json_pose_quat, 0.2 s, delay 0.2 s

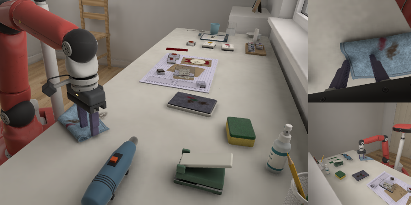R 455 191 756, 0 0 -100, -95 -32 0, 44. Camera 1025 84 1134, -78 42 -47, 45 89 3
{"arm": {"position": [0.455, 0.191, 0.756], "rotation": [0.001, 0.811, -0.585, 0.001], "gripper": 0.044}}

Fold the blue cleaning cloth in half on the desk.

{"arm": {"position": [0.456, 0.190, 0.752], "rotation": [0.001, 0.811, -0.585, -0.002], "gripper": 0.034}}
